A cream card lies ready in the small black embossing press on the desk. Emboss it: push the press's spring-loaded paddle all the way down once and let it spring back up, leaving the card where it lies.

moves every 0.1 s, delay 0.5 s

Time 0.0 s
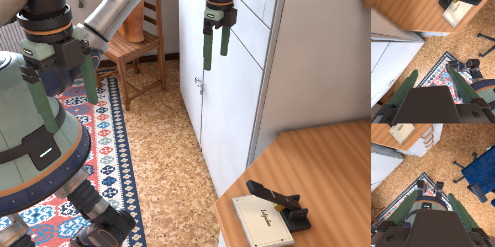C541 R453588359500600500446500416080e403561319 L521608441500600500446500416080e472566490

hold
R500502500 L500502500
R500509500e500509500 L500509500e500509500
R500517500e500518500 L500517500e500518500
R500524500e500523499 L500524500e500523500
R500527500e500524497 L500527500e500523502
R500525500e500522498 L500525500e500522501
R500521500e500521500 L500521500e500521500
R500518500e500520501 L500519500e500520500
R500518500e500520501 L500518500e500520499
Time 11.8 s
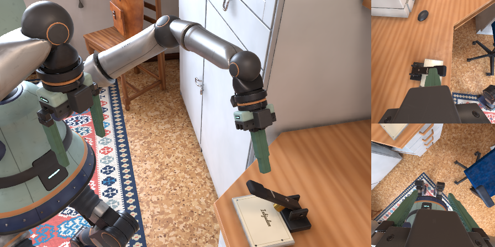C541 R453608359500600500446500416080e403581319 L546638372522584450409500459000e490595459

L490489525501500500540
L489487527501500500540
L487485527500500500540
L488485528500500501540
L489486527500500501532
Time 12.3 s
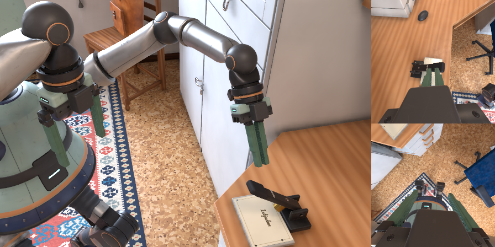C541 R453608359500600500446500416080e403581319 L543636376522584450409500459012e489593464

L490488523
L492491518
L496495511
hold
hold
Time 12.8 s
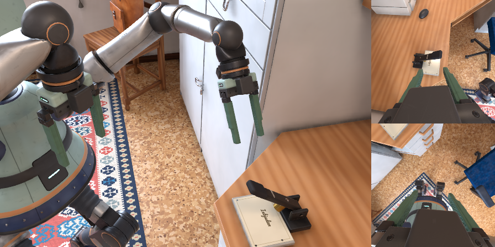C541 R453608359500600500446500416080e403581319 L537628390522584450409500459057e484592478

hold
hold
hold
hold
hold
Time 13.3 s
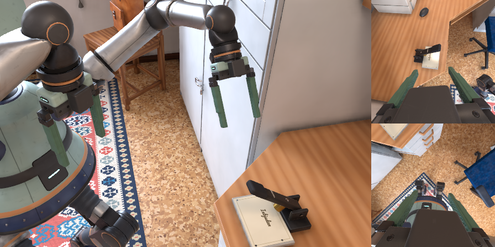C541 R453608359500600500446500416080e403581319 L534624398522584450409499459080e481593485

hold
hold
hold
hold
hold
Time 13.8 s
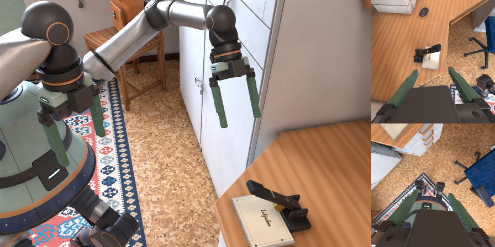C541 R453608359500600500446500416080e403581319 L534624398522584450409499459080e482593484

hold
hold
hold
hold
hold
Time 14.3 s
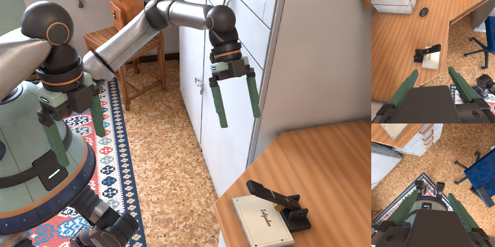C541 R453608359500600500446500416080e403581319 L534624398522584450409499459080e482593484

done
